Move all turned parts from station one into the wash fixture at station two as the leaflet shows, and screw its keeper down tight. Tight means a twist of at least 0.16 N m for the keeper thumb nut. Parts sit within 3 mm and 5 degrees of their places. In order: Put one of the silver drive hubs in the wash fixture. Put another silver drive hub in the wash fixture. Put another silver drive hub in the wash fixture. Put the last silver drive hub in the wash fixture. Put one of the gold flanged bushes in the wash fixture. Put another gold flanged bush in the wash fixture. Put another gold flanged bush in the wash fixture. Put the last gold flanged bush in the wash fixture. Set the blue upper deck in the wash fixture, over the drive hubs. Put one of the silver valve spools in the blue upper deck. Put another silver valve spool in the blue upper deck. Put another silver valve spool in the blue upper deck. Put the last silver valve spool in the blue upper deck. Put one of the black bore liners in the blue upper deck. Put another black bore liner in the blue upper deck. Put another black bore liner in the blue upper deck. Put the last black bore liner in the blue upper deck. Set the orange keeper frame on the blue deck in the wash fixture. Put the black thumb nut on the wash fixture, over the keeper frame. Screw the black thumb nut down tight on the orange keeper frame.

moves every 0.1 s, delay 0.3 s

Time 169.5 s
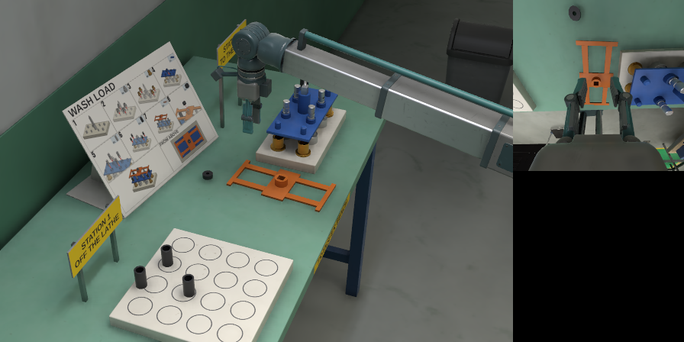C536 R497751640500600501536499593039e518697627

R465509434
R465509434
R465509434
R466509434
R466508434
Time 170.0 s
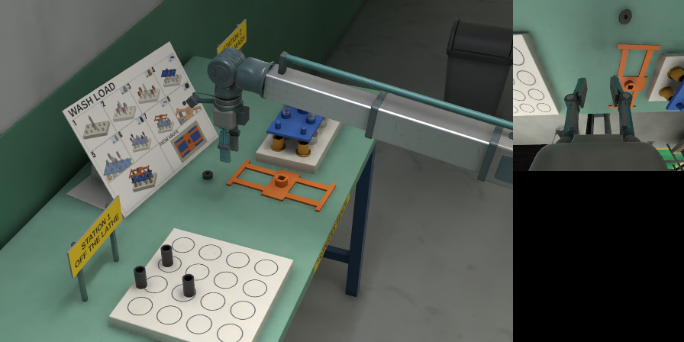C536 R484754614500600501536499593039e506700604

R466508434
R465508434
R465509434
R465509434
R466509435
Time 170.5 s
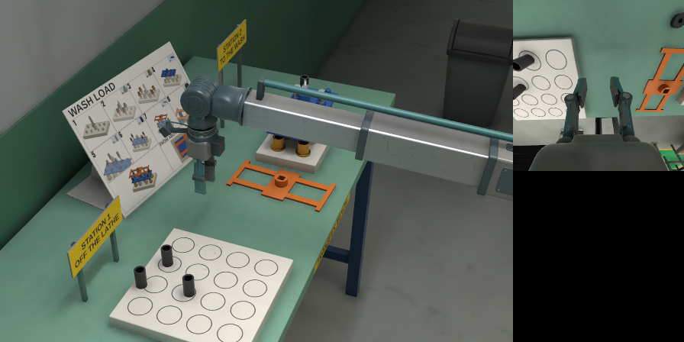C536 R470758588500600501536499593039e494703581

R468510439
R472512446
R480514461
R488515476
R494511489
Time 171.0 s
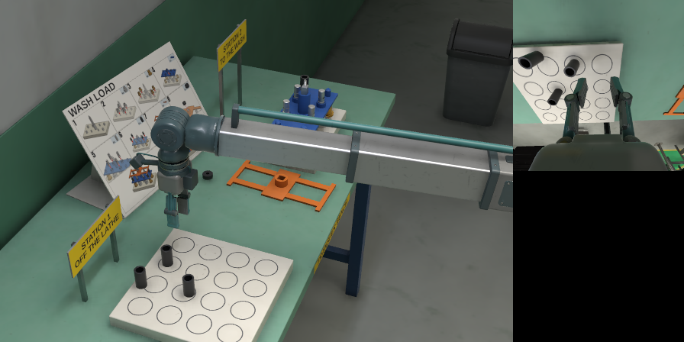C536 R457761562500600501536499593039e482706558

R498506496
hold
hold
hold
R500507500
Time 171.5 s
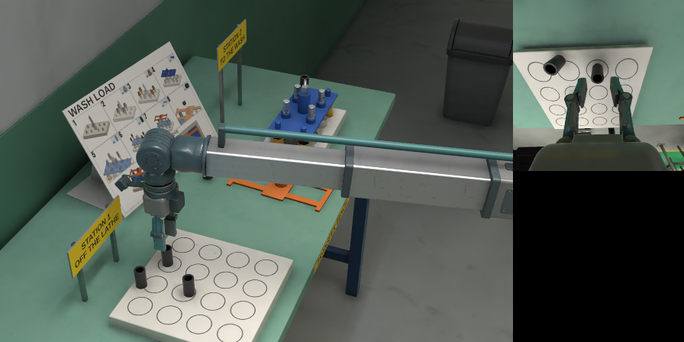C536 R452766552500600501536499593039e477710549

R500515500
R500523499
R500526499
R500523500
R500518500
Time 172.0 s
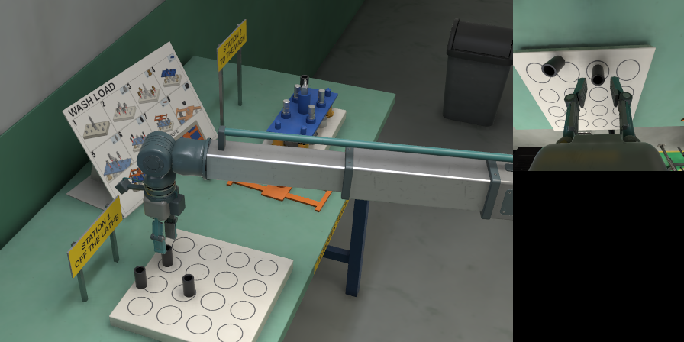C536 R452769552500600500536500593039e477712549

hold
R500506500
hold
R500501500500500500461
hold
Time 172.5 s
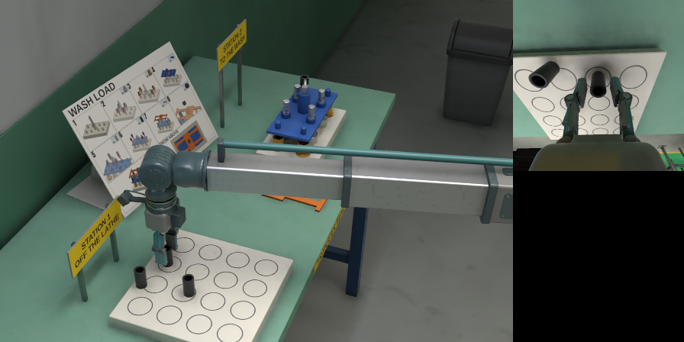C536 R452776552500600500536500593039e477719549

hold
hold
hold
hold
R500499500
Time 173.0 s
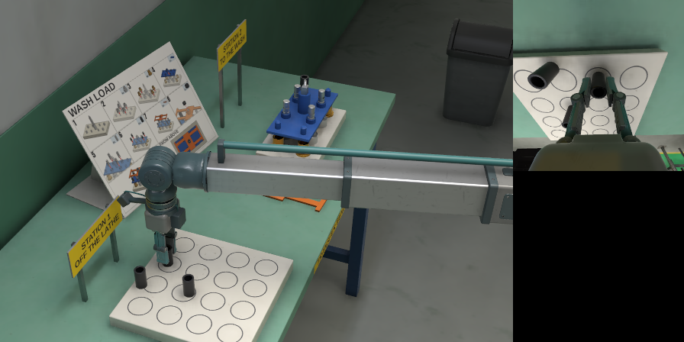C536 R452777552500600500536500593024e477720549

R500492500
R500482500
R500470500
R500462500
R500463500
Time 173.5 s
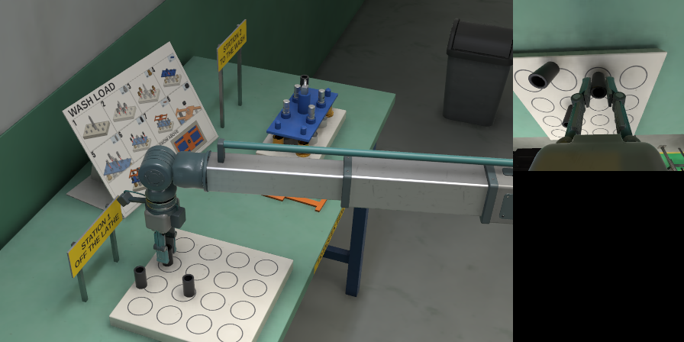C536 R452776552500600500536500593024e477719549

R500470500
R500482500
hold
hold
R500499500
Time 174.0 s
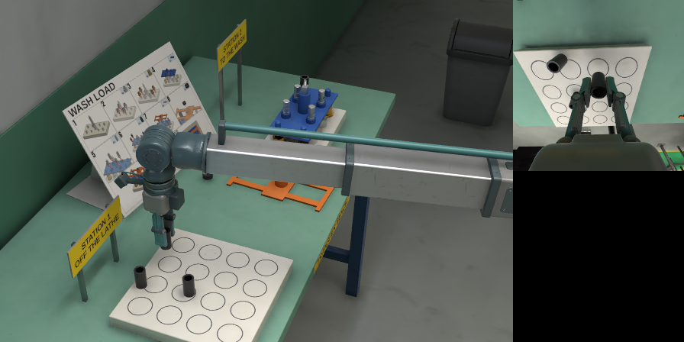C536 R452763552500600500536500593024e477708549

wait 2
R503493504
R507487510
R516483524
R524483537
R532484549
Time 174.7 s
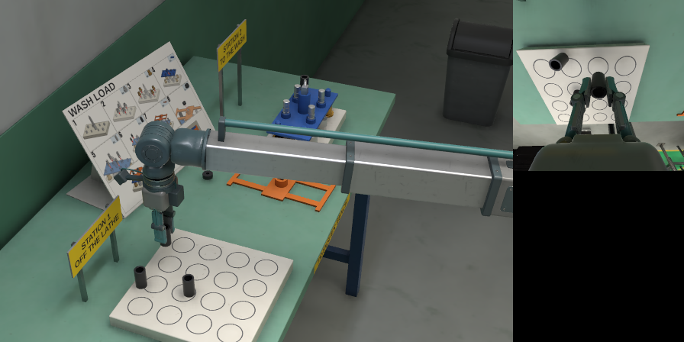C536 R452761552500600500536500593024e477706549

R537486556
R540487560
R541488561
R541488562
R541487562
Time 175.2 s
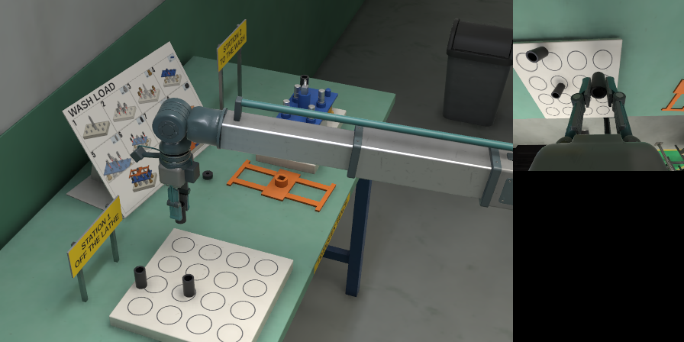C536 R461755566500600500536500593024e486700562

R541487562
R541487562
R541488562
R541488562
R541488562
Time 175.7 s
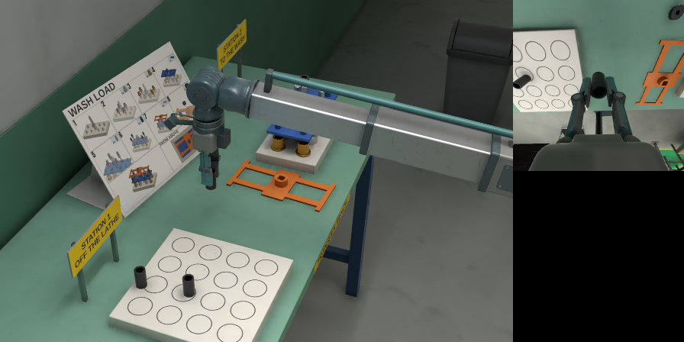C536 R475751588500600500536500593024e501696583

R541488562
R541487562
R541487561
R541487561
R542488561
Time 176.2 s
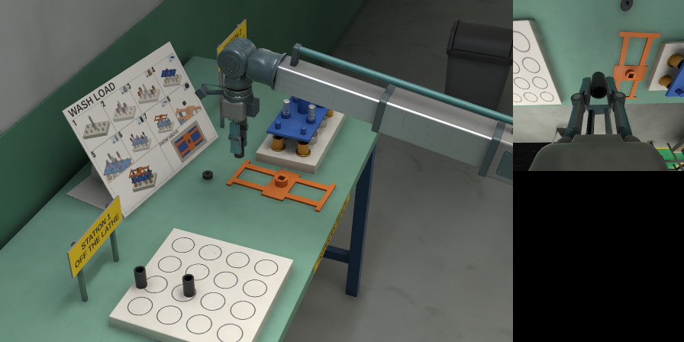C536 R493746615500600500536500593024e515692605

R541488562
R541488562
R541488562
R541488562
R541488562
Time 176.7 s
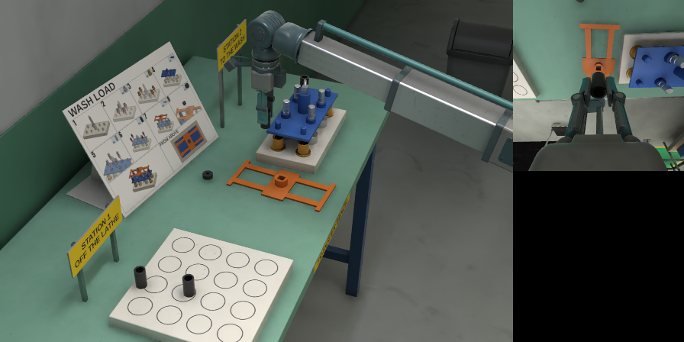C536 R508741640500600500536500593024e529688627

R541487562
R541487562
R541488562
R541488562
R541489562
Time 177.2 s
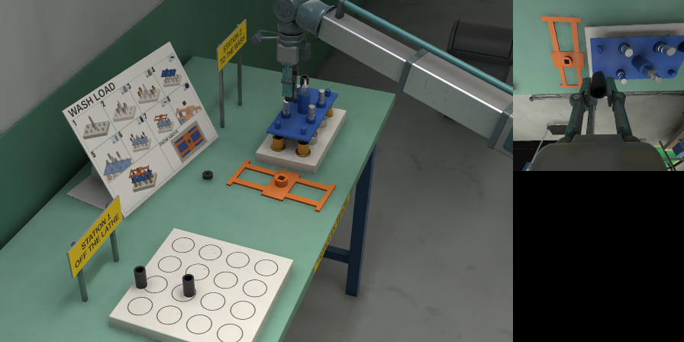C536 R524736664500600500536500593024e543684649

R541493562
R540500560
R537513554
R531528547
R523544535
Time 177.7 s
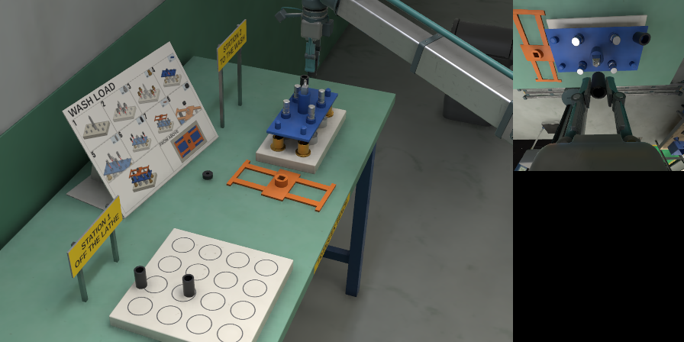C536 R538732687500600500536500593024e557680671

R516554524
R509552514
R505544506
R502532502
R501523500
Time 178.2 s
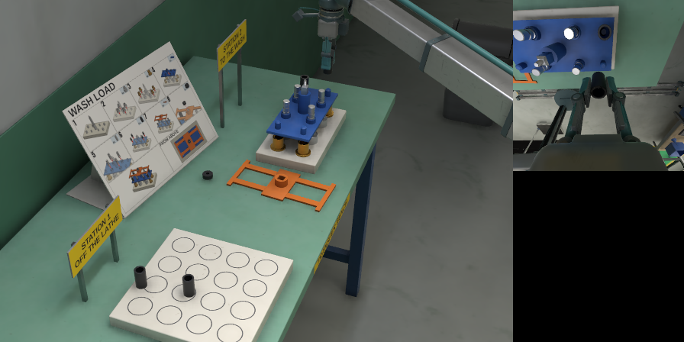C536 R551743707500600500536500593024e566690687

R500517500
R500515500
R499514500
R499512500
R499508500
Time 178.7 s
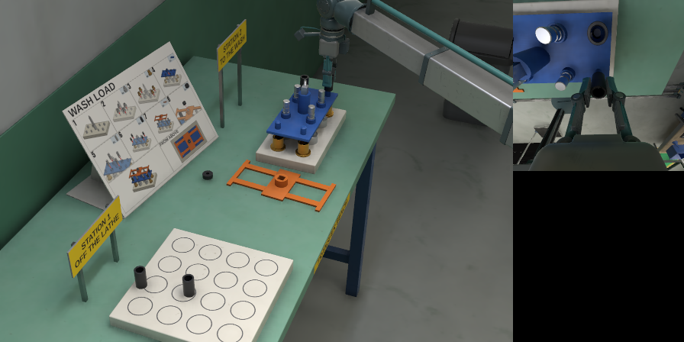C536 R553756709500600500536500593024e568702688

hold
hold
hold
R500500500
hold
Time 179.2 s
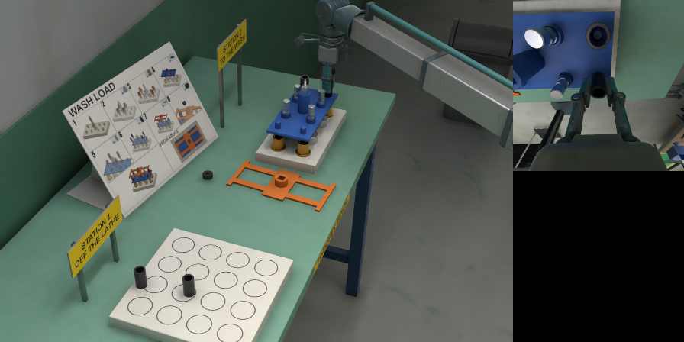C536 R552761709500600500536500593024e567706689

R500500500500500500510
hold
hold
hold
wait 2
R500499500
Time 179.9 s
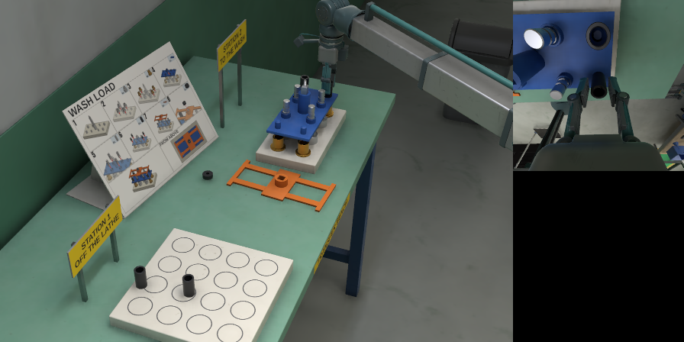C536 R552761709500600500536500593034e567706689

R500492500
R500481500
R500465499
R498452495
R494447486
R488450476
R481461462
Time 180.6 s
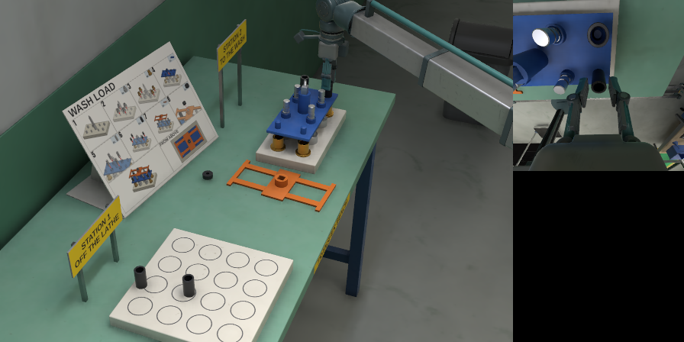C536 R552756709500600500536500593034e567701689

R475473450
R471487441
R468496436
R467502434
R467505433
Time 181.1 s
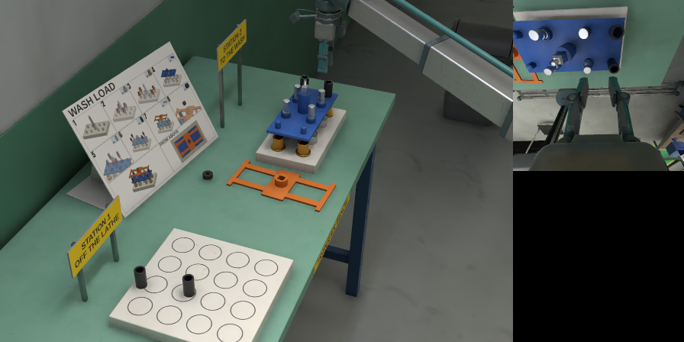C536 R547739698500600500536500593034e563686679

R467507432
R467508432500500500505
R467508433
R467507433
R467507433
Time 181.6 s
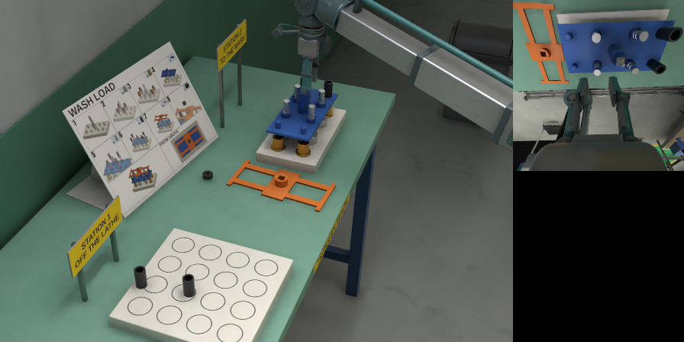C536 R535739672500600501536499593034e553686655

R467507433
R467507433
R466507433
R466507433
R466507433
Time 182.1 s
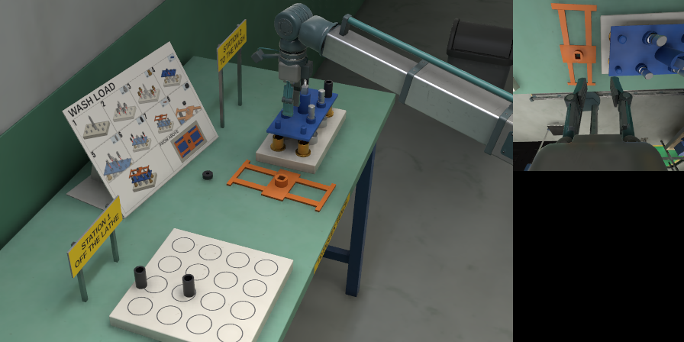C536 R523741648500600501536499593039e542689631

R467507433
R467508433499500501500
R467508432
R467508432
R467507432
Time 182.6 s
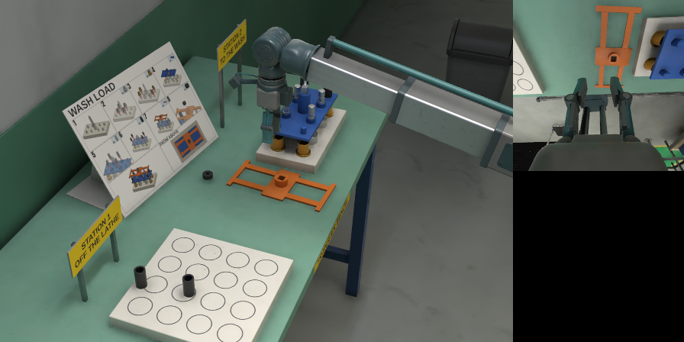C536 R509744619500600501536499593039e531691607

R467507433
R467507433
R467507433
R467507433
R467507433
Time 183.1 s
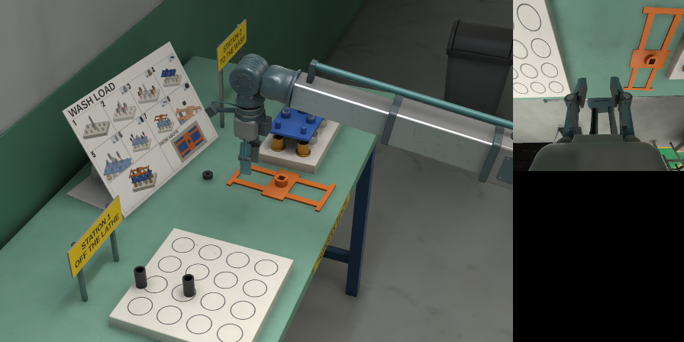C536 R496747592500600501536500593039e520694584

R467507432
R466507432
R467508432
R467509433
R468513435
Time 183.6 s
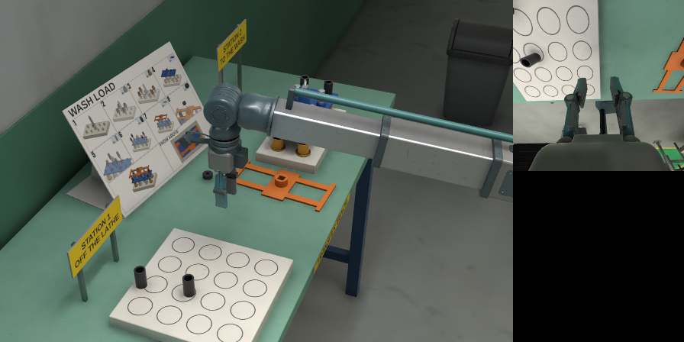C536 R484750566500600501536500593039e508696561

R469519438
R474528447
R479534459
R487533474
R493526486499500500500
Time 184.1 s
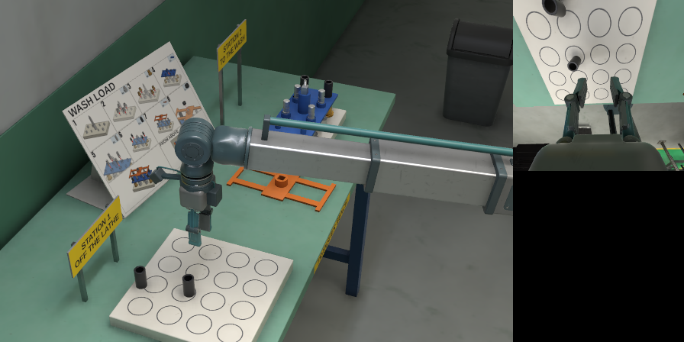C536 R471754540500600501536500593039e496700538

R497517494
hold
hold
hold
hold
